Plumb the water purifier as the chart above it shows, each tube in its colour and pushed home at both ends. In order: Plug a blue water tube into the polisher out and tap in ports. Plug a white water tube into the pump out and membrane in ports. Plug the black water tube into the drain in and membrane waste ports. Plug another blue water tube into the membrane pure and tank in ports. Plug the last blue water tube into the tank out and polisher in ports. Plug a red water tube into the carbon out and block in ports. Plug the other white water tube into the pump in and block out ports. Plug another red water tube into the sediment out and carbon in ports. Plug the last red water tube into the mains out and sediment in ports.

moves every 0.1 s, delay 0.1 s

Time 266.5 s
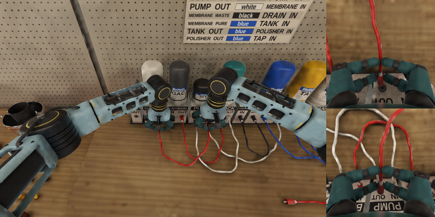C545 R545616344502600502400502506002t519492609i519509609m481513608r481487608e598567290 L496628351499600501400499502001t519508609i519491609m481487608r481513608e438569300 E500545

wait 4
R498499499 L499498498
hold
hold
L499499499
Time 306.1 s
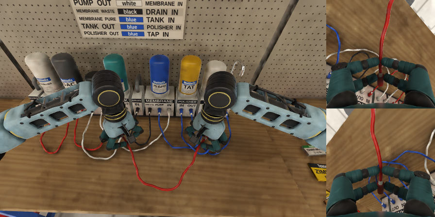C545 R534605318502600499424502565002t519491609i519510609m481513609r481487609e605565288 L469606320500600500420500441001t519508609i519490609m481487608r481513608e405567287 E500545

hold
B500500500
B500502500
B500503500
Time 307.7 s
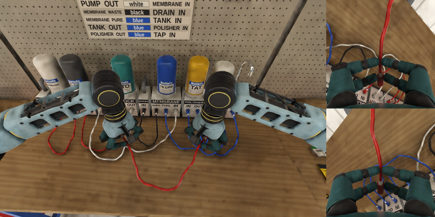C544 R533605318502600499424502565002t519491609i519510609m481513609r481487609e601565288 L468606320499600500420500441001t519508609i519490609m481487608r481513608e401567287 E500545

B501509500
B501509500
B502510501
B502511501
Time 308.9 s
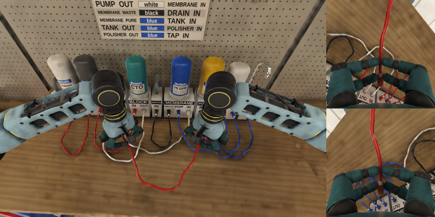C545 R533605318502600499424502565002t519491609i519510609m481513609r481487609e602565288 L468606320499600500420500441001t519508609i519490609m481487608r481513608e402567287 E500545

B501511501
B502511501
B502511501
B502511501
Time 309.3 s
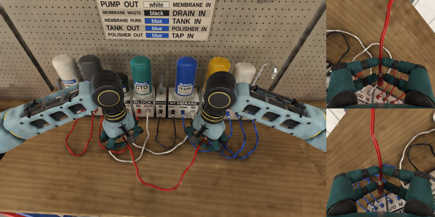C544 R533605318502600499424502565002t519491609i519510609m481513609r481487609e602565289 L468606320499600500420500441001t519508609i519490609m481487608r481513608e402567288 E500545

B501510501
B501510501
B501510501
B502510500
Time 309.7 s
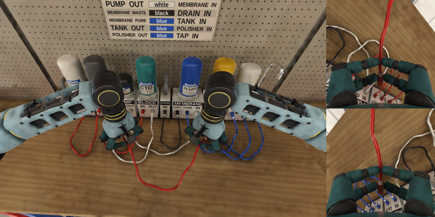C544 R533605318502600499424502565002t519491609i519510609m481513609r481487609e601565289 L468606320499600500420500441001t519508609i519490609m481487608r481513608e401567287 E500545

B502509500
B501509501
B501508501
B501508501
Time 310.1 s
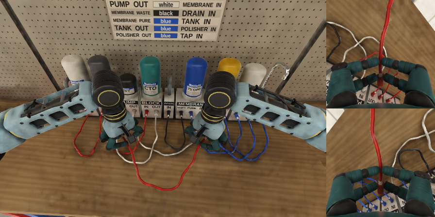C545 R533605318502600499424502565002t519491609i519510609m481513609r481487609e602565288 L468606320499600500420500441001t519508609i519490609m481487608r481513608e402567287 E500545

B501508500
B501507500
B501507501
B501506501
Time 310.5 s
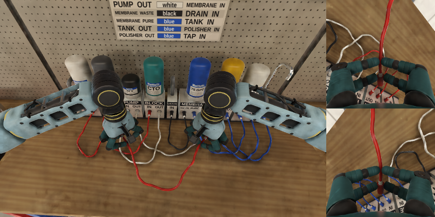C544 R534605318502600499424502565002t519491609i519510609m481513609r481487609e602565288 L468606320500600500420500441001t519508609i519490609m481487608r481513608e402567287 E500545

B501506500
B501505500
B500504500
B500503500
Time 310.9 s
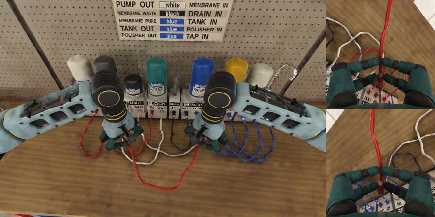C544 R533605318502600499424502565002t519491609i519510609m481513609r481487609e602565288 L468606320500600500420500441001t519508609i519490609m481487608r481513608e402567287 E500545

B501503500
B501503501
hold
hold
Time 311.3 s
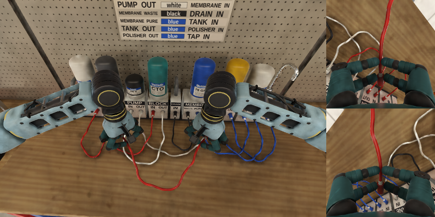C545 R533605318502600499424502565002t519491609i519510609m481513609r481487609e601565288 L468606320499600500420500441001t519508609i519490609m481487608r481513608e401567287 E500545

B500501500
B501507500
B503520501
B505536502
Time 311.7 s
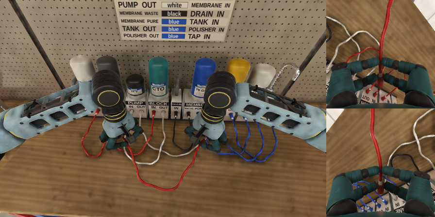C544 R533605318501600499424501565002t519491609i519510609m481513609r481487609e601565289 L467605320499600500420499441001t519508609i519490609m481487608r481513608e401567288 E500545

B506547504
B507551504
B507547504
B505538503
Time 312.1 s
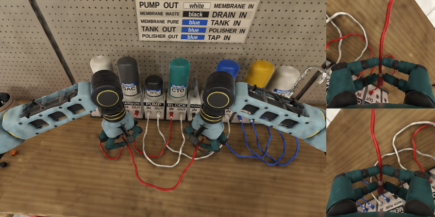C545 R533605318502600499424502565002t519491609i519510609m481513609r481487609e605565288 L468606320500600500420500441001t519508609i519490609m481487608r481513608e405567287 E500545

B503523502
hold
hold
B500499500
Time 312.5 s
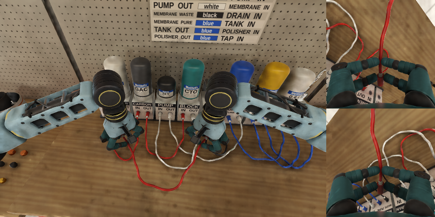C545 R534605318502600499424502565002t519491609i519510609m481513609r481487609e603565288 L469606320500600500419500441001t519508609i519490609m481487608r481513608e403567288 E500545

B500501500
B500503500
B501504500
B501504500
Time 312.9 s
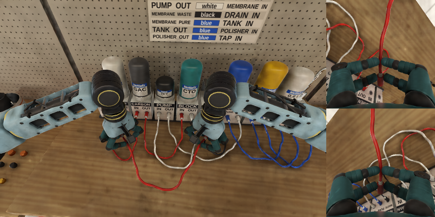C544 R533605318502600499424502565002t519491609i519510609m481513609r481487609e601565288 L468606320499600500420500441001t519508609i519490609m481487608r481513608e401567287 E500545

B501504500
B500505500
B501505501
B501506501
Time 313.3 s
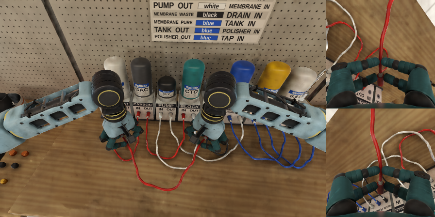C545 R533605318502600499424502565002t519491609i519510609m481513609r481487609e601565288 L468606320499600500420500441001t519508609i519490609m481487608r481513608e401567287 E500545

B501507501
B501507500
B501507500
B501508500
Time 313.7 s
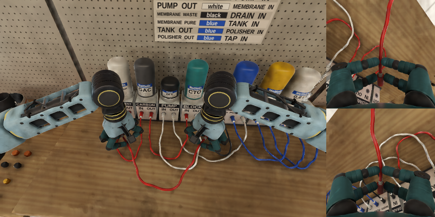C544 R534605318502600499424502565002t519491609i519510609m481513609r481487609e602565288 L468606320500600500420500441001t519508609i519490609m481487608r481513608e402567287 E500545

B501509501
B501509501
B501509501
B502510501
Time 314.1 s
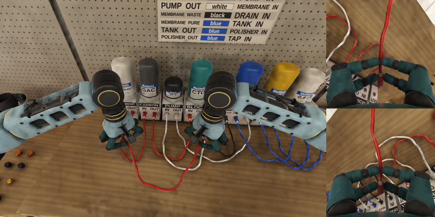C544 R533605318502600499424502565002t519491609i519510609m481513609r481487609e602565288 L468606320500600500420500441001t519508609i519490609m481487608r481513608e402567287 E500545

B502510501
B501510500
B501510500
B502511501
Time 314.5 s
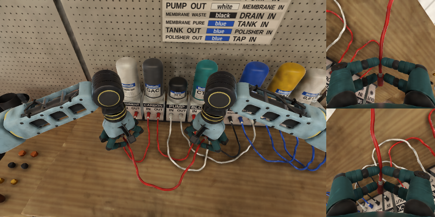C545 R533605318502600499424502565002t519491609i519510609m481513609r481487609e601565288 L468606320499600500420500441001t519508609i519490609m481487608r481513608e401567287 E500545

B502511501
B501511501
B501511501
B502511501
